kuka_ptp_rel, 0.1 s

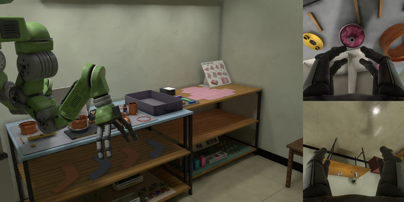R joints 87 -39 87 87 116 154 24, 105 -568 1069, 3 -34 -94, 100 8 0, 126, tips 18 -74 147, 18 74 147, -18 74 147, -18 -74 147. L joints 28 21 15 72 134 118 74, 546 474 874, 13 19 -97, -80 60 1, 32, tips 18 24 147, 18 -24 147, -18 -24 146, -18 24 146. Torso joints 746. Base. Camera -520 -1149 1454, 79 56 -26, 57 -82 -4

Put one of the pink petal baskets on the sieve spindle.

L: PTP_REL {A1 -0.03, A2 0.22, A3 -0.29, A4 -0.34, A5 0.32, A6 -0.59, A7 0.39}
